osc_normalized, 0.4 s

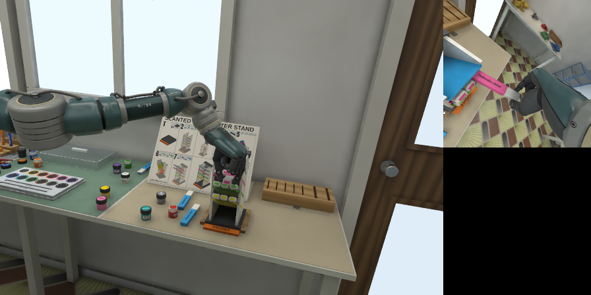R 240 -850 229, -2 2 -100, -1 -100 -2, 10, tips 15 29 124, 15 63 125, 7 45 63, -10 43 56, -22 41 51. Base. Camera -439 -967 542, 93 19 -32, 23 -97 8

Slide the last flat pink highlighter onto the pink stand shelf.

[0.228, -0.019, 0.131, 0.000, 0.000, 0.000, 1.00, 0.000, 0.000, 0.000, 0.000, 0.000, 0.000, 0.000, 0.000, 0.000, 0.000, 0.000, 0.000, 0.000, 0.000, 0.000, 0.000, 0.000, 0.000]
